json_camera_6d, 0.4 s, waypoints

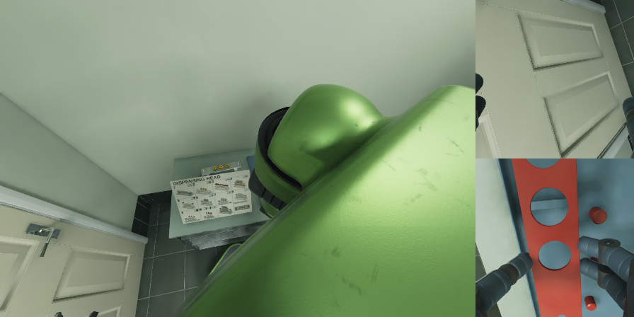R 388 203 992, 8 55 83, -23 -80 56, 40, tips 0 -29 145, 12 29 146, -12 29 146. L -572 596 567, -65 18 74, 65 63 42, 126, tips 0 75 145, 12 -74 147, -12 -74 147. Base. Head -52 55. Camera 1003, 0 -57 -82
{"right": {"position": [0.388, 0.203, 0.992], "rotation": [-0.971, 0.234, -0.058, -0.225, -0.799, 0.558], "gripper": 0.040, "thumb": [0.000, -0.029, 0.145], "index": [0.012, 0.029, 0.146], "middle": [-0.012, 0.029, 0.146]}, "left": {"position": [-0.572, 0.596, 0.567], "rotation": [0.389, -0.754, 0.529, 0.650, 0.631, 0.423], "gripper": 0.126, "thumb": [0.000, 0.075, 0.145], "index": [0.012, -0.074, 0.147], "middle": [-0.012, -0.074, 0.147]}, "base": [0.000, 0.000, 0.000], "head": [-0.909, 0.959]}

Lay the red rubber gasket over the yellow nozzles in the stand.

{"right": {"position": [0.390, 0.160, 0.954], "rotation": [-0.970, 0.190, -0.149, -0.234, -0.892, 0.387], "gripper": 0.025, "thumb": [0.000, -0.008, 0.138], "index": [0.012, 0.011, 0.141], "middle": [-0.012, 0.011, 0.141]}, "left": {"position": [-0.572, 0.595, 0.567], "rotation": [0.389, -0.754, 0.529, 0.650, 0.631, 0.423], "gripper": 0.126, "thumb": [0.000, 0.075, 0.145], "index": [0.012, -0.074, 0.147], "middle": [-0.012, -0.074, 0.147]}, "base": [0.000, 0.000, 0.000], "head": [-0.907, 0.959]}
